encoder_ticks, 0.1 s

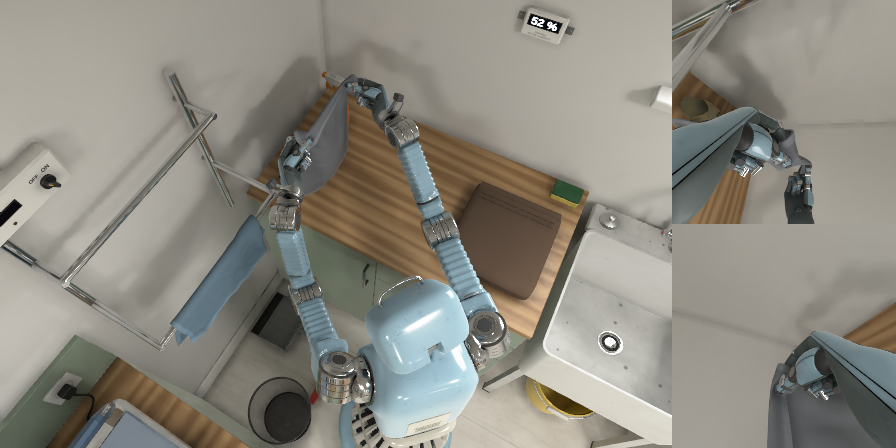R joints 83 17 3 56 20 -50 114, 843 -59 1304, 51 84 20, 83 -41 -38, 0, tips 14 79 126, 19 92 128, 6 91 127, -9 64 58, -22 62 51. L joints 61 14 17 107 29 -78 119, 677 112 1303, 41 -83 38, -87 -22 44, 0, tips 15 -81 126, 25 -91 127, 6 -93 128, -10 -64 58, -22 -62 51. Torso joints 368. Camera -141 201 2327, 47 -9 -88, -25 -97 -4
2998,2242,2080,2685,2271,1477,3341,0,14,79,126,19,92,128,6,91,127,-9,64,58,-22,62,51,2747,2208,2236,3261,2376,1162,3400,0,15,-81,126,25,-91,127,6,-93,128,-10,-64,58,-22,-62,51,368

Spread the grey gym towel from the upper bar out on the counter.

3005,2240,2081,2644,2278,1508,3327,0,19,103,116,21,77,122,5,79,122,-10,64,58,-21,62,51,2755,2231,2252,3200,2461,1170,3340,0,19,-103,115,22,-78,122,5,-78,121,-10,-65,57,-21,-62,51,368
